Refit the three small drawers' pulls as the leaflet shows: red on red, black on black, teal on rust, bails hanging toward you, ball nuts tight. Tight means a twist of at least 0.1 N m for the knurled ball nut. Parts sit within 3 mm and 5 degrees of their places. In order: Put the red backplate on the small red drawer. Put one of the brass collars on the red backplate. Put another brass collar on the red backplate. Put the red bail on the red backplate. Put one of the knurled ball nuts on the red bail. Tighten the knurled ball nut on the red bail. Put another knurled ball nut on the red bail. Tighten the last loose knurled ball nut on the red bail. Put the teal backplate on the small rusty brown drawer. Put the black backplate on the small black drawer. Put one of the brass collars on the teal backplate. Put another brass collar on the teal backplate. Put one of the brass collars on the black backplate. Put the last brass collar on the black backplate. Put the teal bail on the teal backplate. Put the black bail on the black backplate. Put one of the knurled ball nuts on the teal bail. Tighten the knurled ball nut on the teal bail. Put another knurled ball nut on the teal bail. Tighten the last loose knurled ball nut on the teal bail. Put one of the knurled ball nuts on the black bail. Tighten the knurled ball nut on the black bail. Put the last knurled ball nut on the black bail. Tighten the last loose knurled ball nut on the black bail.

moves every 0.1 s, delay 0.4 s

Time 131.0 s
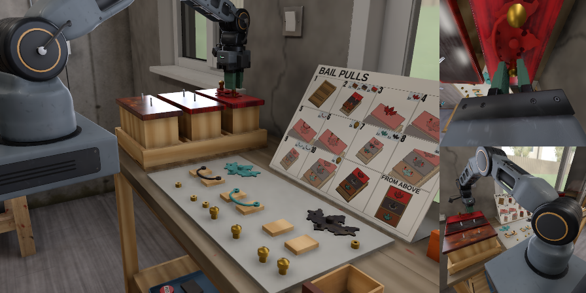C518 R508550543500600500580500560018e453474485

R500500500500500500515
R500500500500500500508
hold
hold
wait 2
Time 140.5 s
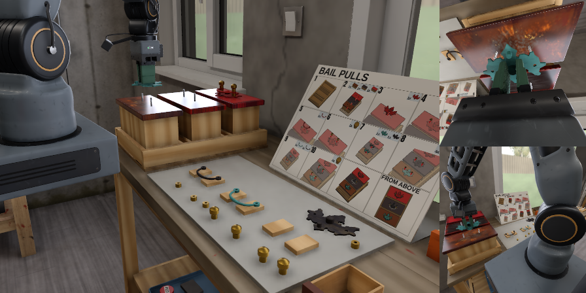C518 R445541519500600500451500587015e417438459

R500505500
R500506499
R500506499
R500506499
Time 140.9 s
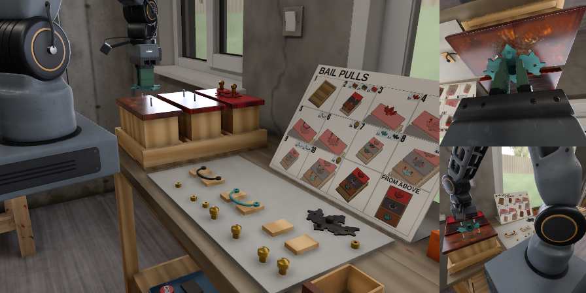C518 R444544519500600500451500587015e417439460

R500505500
R500505500
R500505500
R500505500
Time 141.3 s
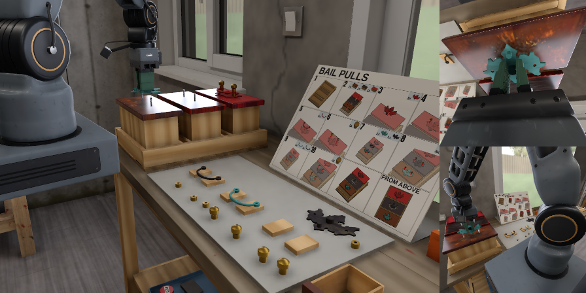C518 R444546518500600500451500587015e418439461

R500505500
R500506500
R500506499
R500506499
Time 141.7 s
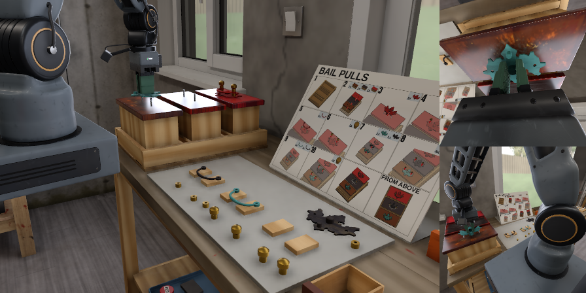C518 R444549518500600500451500587015e419440463

R500505500
R500505500
R500505500
R500505500
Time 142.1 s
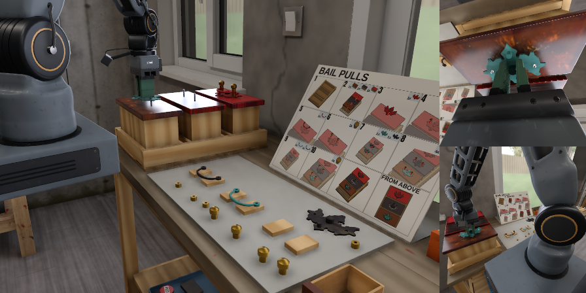C518 R444551518500600500451500587015e419441464

R501505500
R501505500
hold
hold
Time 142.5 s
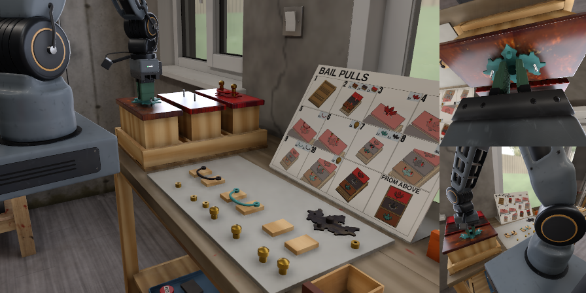C518 R444553518500600500451500587015e420441466

R500501500500500500514
R500501500500500500511
hold
hold
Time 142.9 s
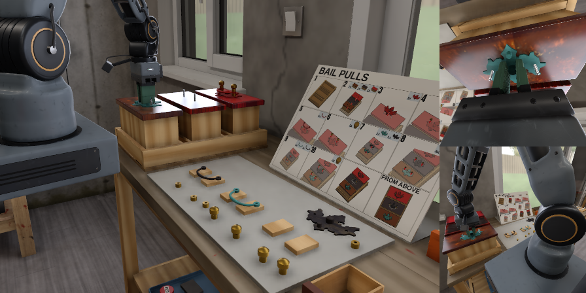C518 R444555518500600500451500587015e421442467

hold
hold
R500499500
R500496500
R500490500
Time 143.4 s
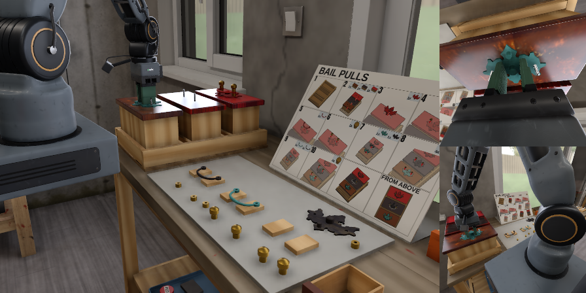C518 R444555518500600500451500587026e421442467

R501481498
R505474495500500500506
R513473486
R522477477
R532485467500499500500
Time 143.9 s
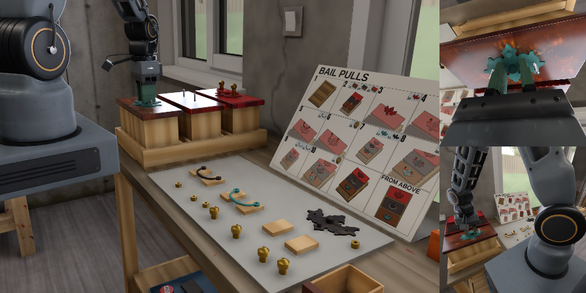C518 R444554518500600500451500587026e420442466

R540493459
R546499454500499500500
R547502454
R547504454499499500500
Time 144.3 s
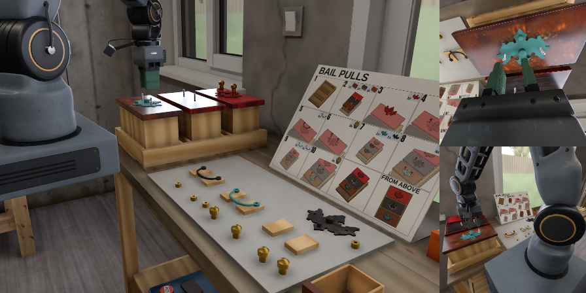C518 R448544514500600500451500587031e418438457

R547506453
R546509454499499499500
R544512456
R543516456499499499500
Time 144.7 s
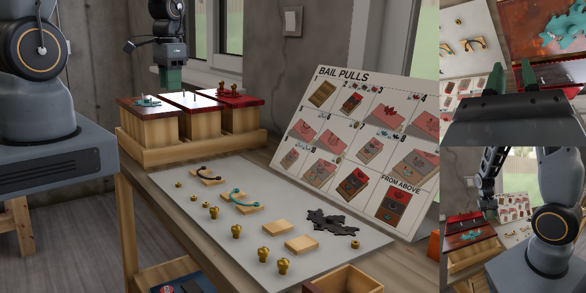C518 R464541497500600501450499587032e421436449

R543518456
R544520454500499500500
R545521453500498500500
R545522453
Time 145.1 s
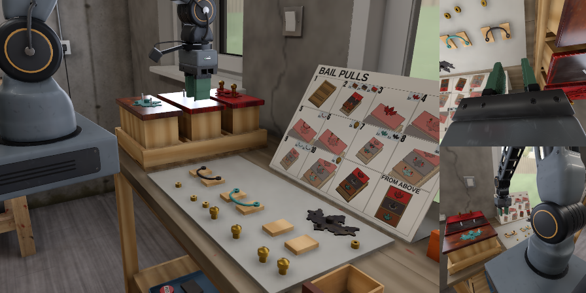C518 R485545475500600500449499586032e430438446

R544522453499499499500
R544522454
R544522456499499499500
R544521456
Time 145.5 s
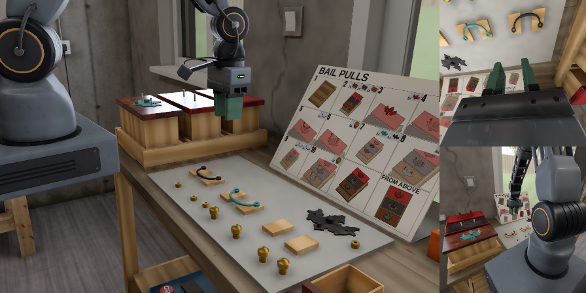C518 R503553456499600501447499585032e444444443

R544521456
R545521456500499499500
R545522458
R538525464
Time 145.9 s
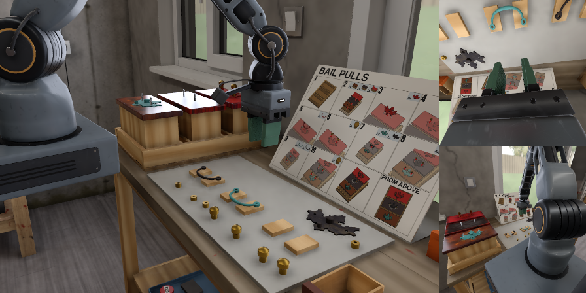C518 R519560439499600501447499585032e459454435

R529528471
R518527482499499499500
R509522492
R504515498
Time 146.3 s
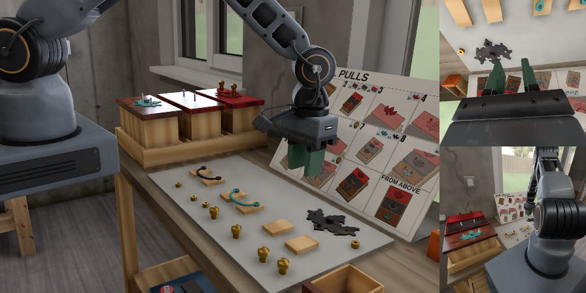C518 R539570418500600501445499584032e471470426

R502508500500500500500
hold
R500501501
hold
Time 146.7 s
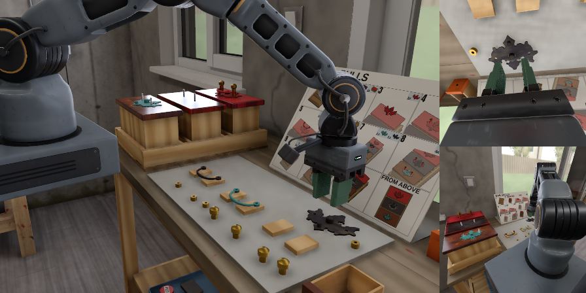C518 R547580410500600500445500583032e478483422

hold
R501502500
R501505500
R501511500
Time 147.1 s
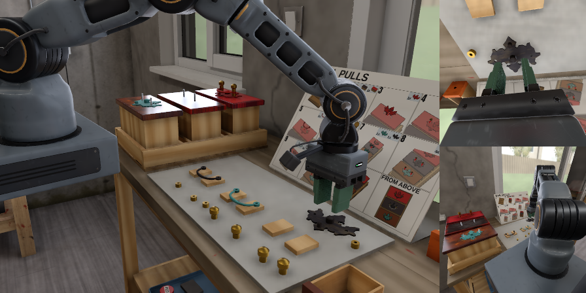C518 R548582410500600500445500583032e478485422

R501515501
R501516500
R500514500
R500510500
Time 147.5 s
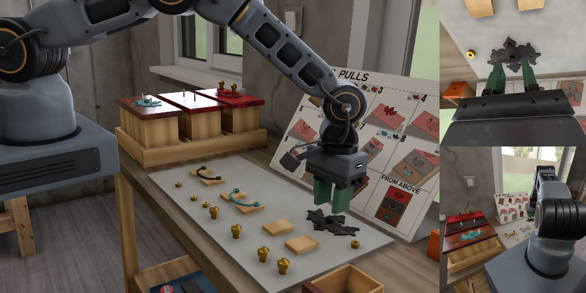C518 R548583410500600500445500583032e479486422

R500505500
hold
hold
R500500500500500500468
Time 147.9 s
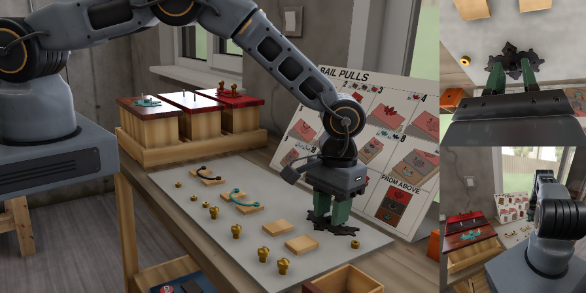C518 R548589410500600500445500583032e480490421

hold
hold
hold
hold
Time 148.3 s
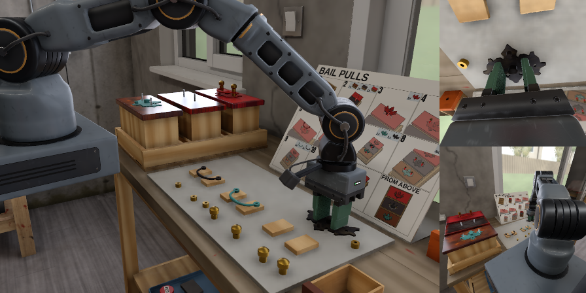C518 R548590410500600500445500583032e480491421

hold
hold
hold
R500496500
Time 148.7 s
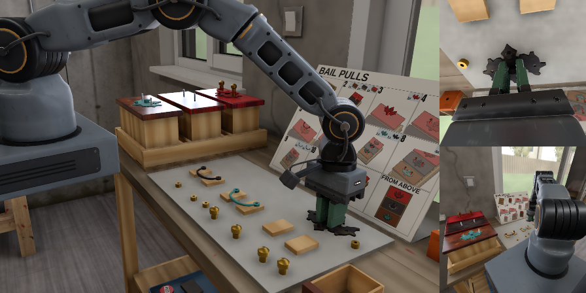C518 R548591410500600500445500583015e480491421

R499491501
R497482506
R492475513
R485469524500501500500
R477468534
R473469543
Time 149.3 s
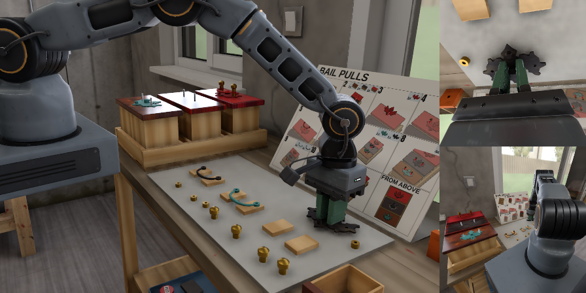C518 R548589410500600500445500583015e480490421

R470471550500501500500
R469472553
R468471553
R468471553500501501500
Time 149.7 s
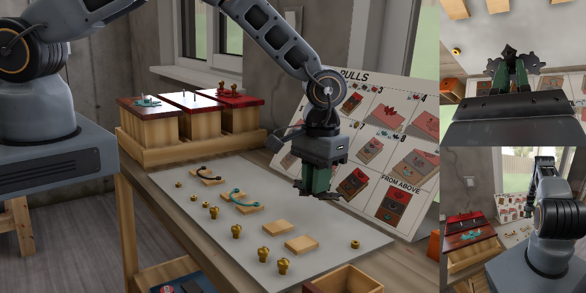C518 R541576421500600500445500584015e475476427

R468471553
R468472554
R469472553501501501500
R470472552
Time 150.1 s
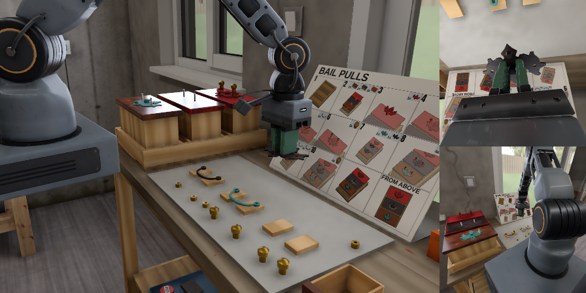C518 R528564443501600500446501584015e465461437

R470471551
R470472550500501500500
R468474551
R468479554
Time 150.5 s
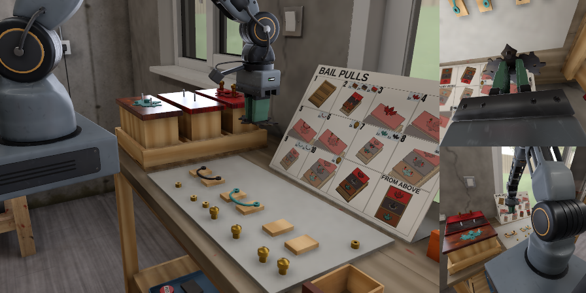C518 R517554462500600500447501585015e453451446

R468484557501501500500
R467491558
R465495558500501501500
R464498558500501501500
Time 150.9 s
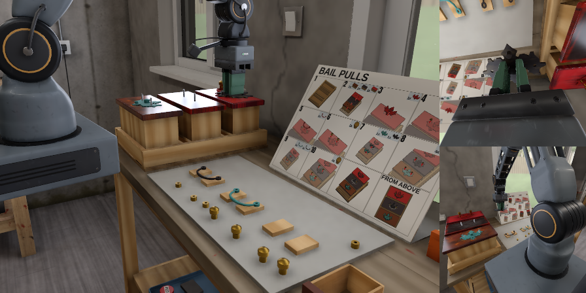C518 R505542484501600499448501586015e442445452

R465498557
R468500552501501500500
R472501546
R480504534
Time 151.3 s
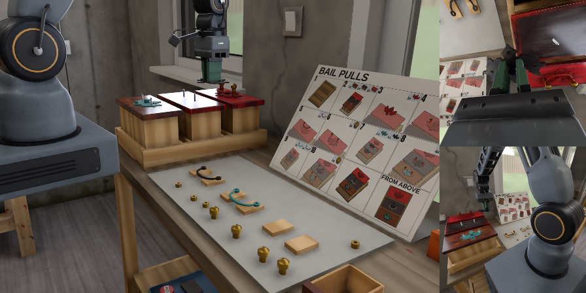C518 R489538510500600499450501586015e436444460

R487506522
R493507512
R497506505
R499504501500501500500
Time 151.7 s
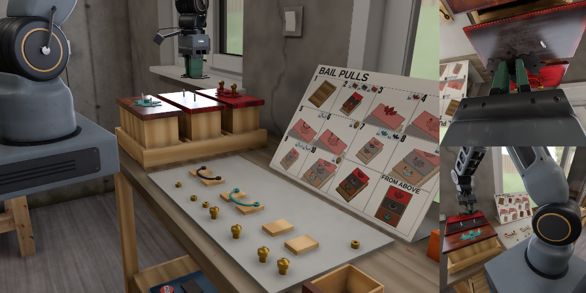C518 R478538529501600500451501587015e433447470

R500503500
hold
R501501501
hold
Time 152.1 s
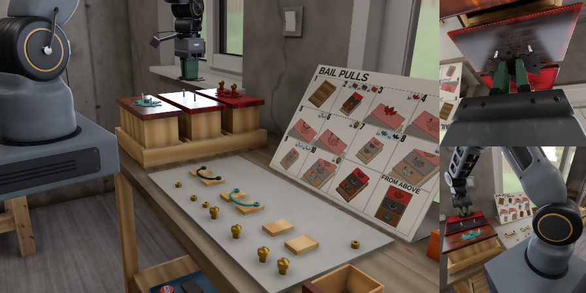C518 R475540535500600500451500587015e433450474

R500500500
hold
hold
hold
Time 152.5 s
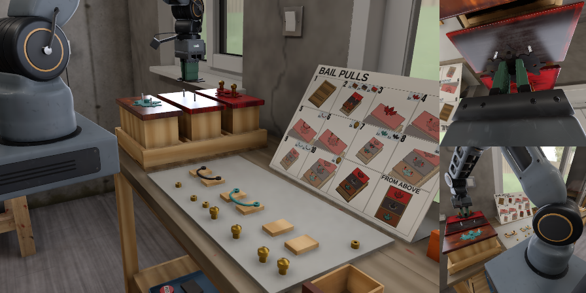C518 R475541536500600500451500587015e433450474

R499502499
R498504499
R498505499500499500500
R498505499
R498506499
R499506500
R500505501
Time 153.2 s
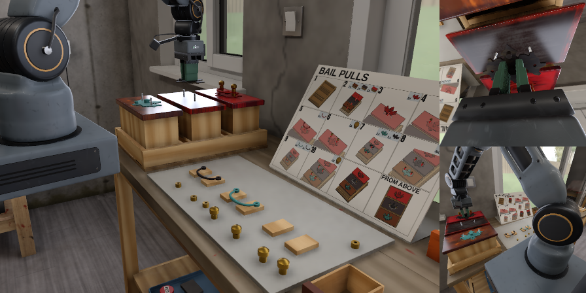C518 R474542535500600500451500587015e433450474

R500505501
R500505500
R500505500
R501504499
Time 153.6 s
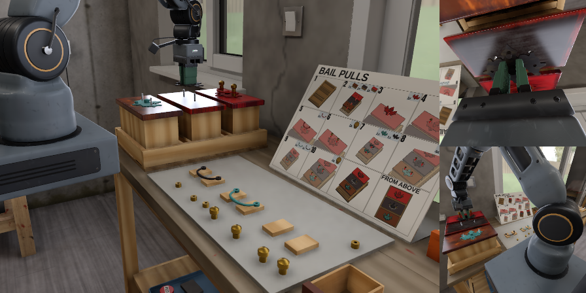C518 R473545535500600500451500587015e433451475

R501505499
R501505499
R500506500
R500506500
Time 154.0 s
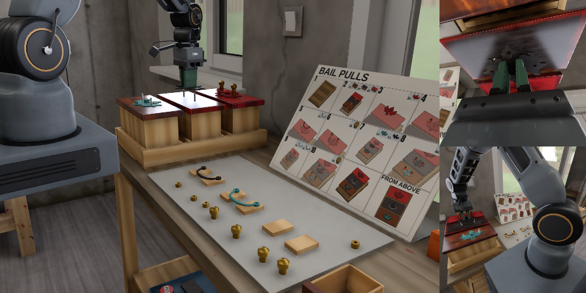C518 R473547535500600500451500587015e434452476

R500506499
R500505500
R500505500
R500505500
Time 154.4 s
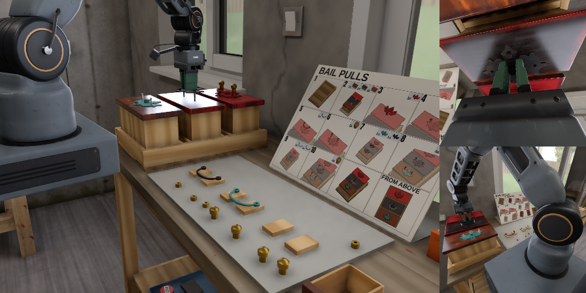C518 R474549535500600500451500587015e434452477

R500506499
R500505500
R500505500
R500505501
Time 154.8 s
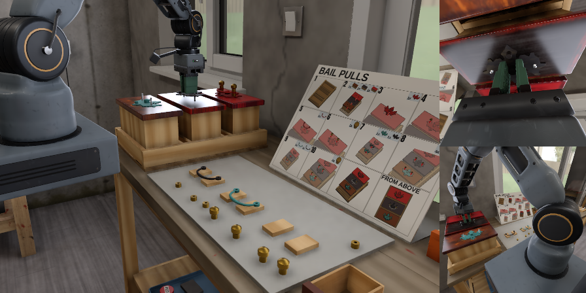C518 R474551535500600500451500587015e435453477

R500505500
hold
hold
R500501500500500500515
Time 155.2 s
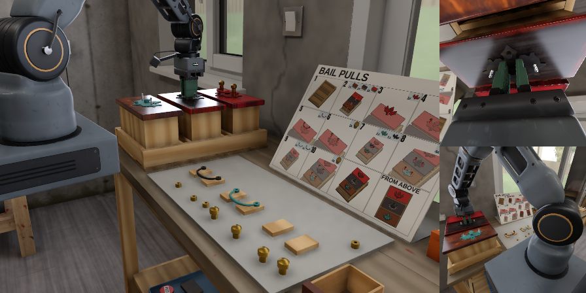C518 R474554535500600500451500587015e435454478

R500501500500500500511
hold
hold
R500500500
R500496500
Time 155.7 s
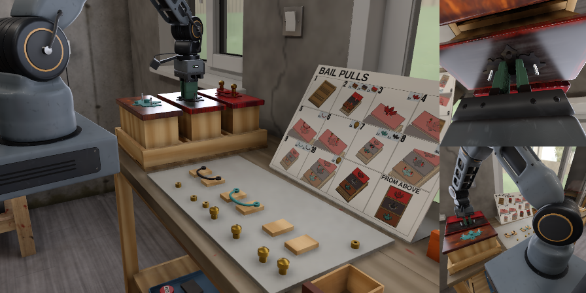C518 R474555535500600500451500587015e436455479

R500491500
R499482498
R499475496500500500496
R500472485
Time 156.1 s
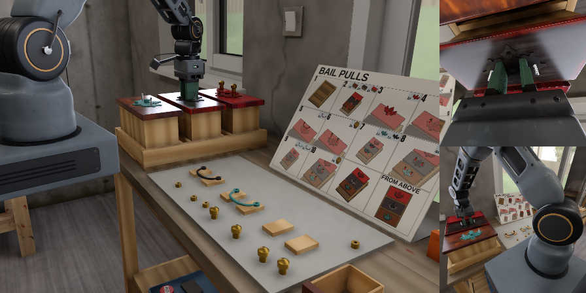C518 R474555535500600500451500587026e436455479

R501475473
R500484457
R499494445
R499499438
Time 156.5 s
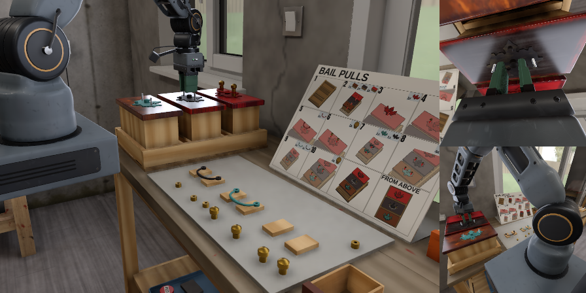C518 R473550535500600500451500587022e434452476

R500499434
R500499434
R500502436
R500511440499501500500
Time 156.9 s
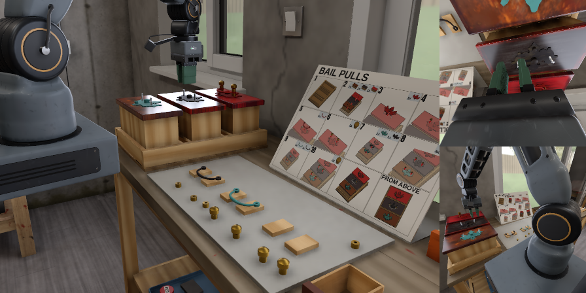C518 R473542518500600500451500587022e429443464

R500520445
R500531450
R501540454
R501548457
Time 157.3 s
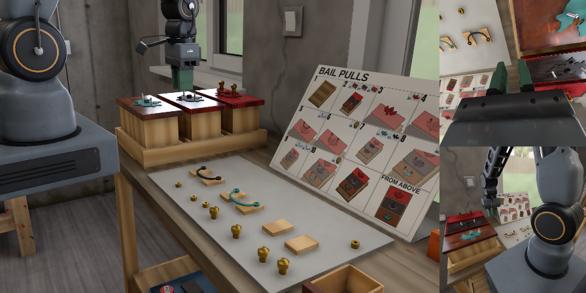C518 R473542491500600501451500587022e423437449

R501550462
R499549468
R499544475500500500500
R499536483
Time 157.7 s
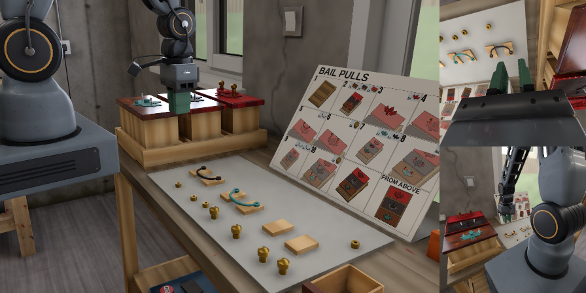C518 R472554469500600500451500587022e426437445

R500528490
R501518496
R501509498
R500503499
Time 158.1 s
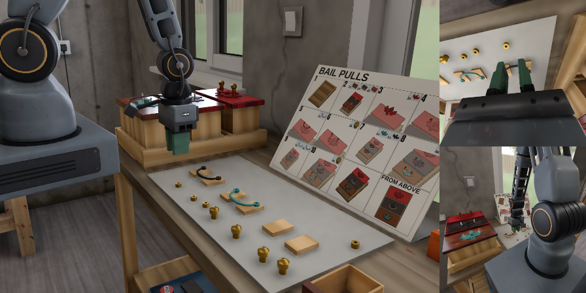C518 R472573456500600500451500587022e443444446

R500501500
hold
hold
R500503500
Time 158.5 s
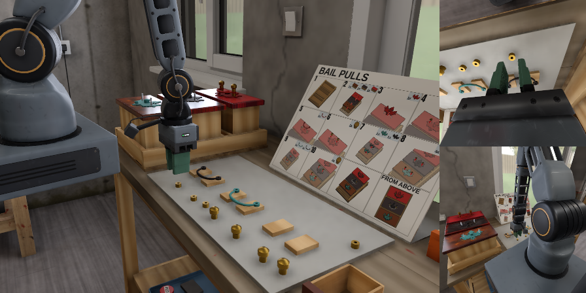C518 R472582453500600500451500587022e452450447

R499506500
R499511499
R499514498
R499515498
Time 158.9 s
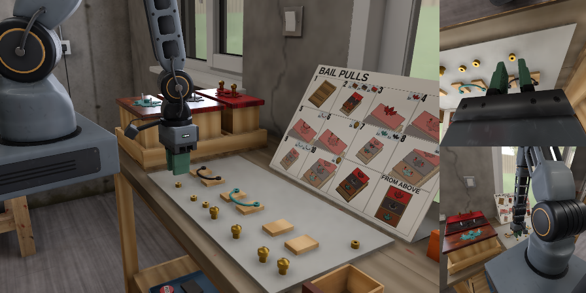C518 R472582453500600500451500587022e452450447

R500514499
R500510500
R500506500
hold
